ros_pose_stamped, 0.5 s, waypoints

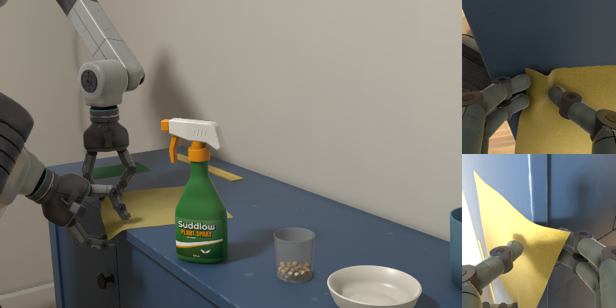R 317 273 801, 53 57 -62, -43 -45 -78, 32, tips 0 -25 145, 12 24 146, -12 24 146. L 236 441 816, 0 0 -100, 87 50 0, 18, tips 0 18 145, 12 -17 146, -12 -18 146. Camera 762 -748 1191, -21 95 -23, 98 21 -2
right_pose: {position: {x: 0.3171, y: 0.2730, z: 0.8013}, orientation: {x: -0.838, y: 0.331, z: -0.159, w: 0.405}}
right_gripper: {position: 0.0318}
right_thumb: {thumb_x: 0.0000, thumb_y: -0.0250, thumb_z: 0.1452}
right_index: {index_x: 0.0115, index_y: 0.0238, index_z: 0.1462}
right_middle: {middle_x: -0.0115, middle_y: 0.0238, middle_z: 0.1462}
left_pose: {position: {x: 0.2364, y: 0.4408, z: 0.8164}, orientation: {x: -0.502, y: -0.865, z: 0.000, w: 0.001}}
left_gripper: {position: 0.0185}
left_thumb: {thumb_x: 0.0000, thumb_y: 0.0182, thumb_z: 0.1447}
left_index: {index_x: 0.0115, index_y: -0.0170, index_z: 0.1464}
left_middle: {middle_x: -0.0115, middle_y: -0.0178, middle_z: 0.1464}

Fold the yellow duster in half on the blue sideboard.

right_pose: {position: {x: 0.3148, y: 0.2708, z: 0.8032}, orientation: {x: -0.838, y: 0.331, z: -0.159, w: 0.405}}
right_gripper: {position: 0.0181}
right_thumb: {thumb_x: 0.0000, thumb_y: -0.0176, thumb_z: 0.1452}
right_index: {index_x: 0.0115, index_y: 0.0165, index_z: 0.1462}
right_middle: {middle_x: -0.0115, middle_y: 0.0165, middle_z: 0.1462}
left_pose: {position: {x: 0.2421, y: 0.4441, z: 0.8140}, orientation: {x: -0.502, y: -0.865, z: 0.000, w: 0.001}}
left_gripper: {position: 0.0041}
left_thumb: {thumb_x: 0.0000, thumb_y: 0.0122, thumb_z: 0.1449}
left_index: {index_x: 0.0115, index_y: -0.0083, index_z: 0.1465}
left_middle: {middle_x: -0.0115, middle_y: -0.0103, middle_z: 0.1464}
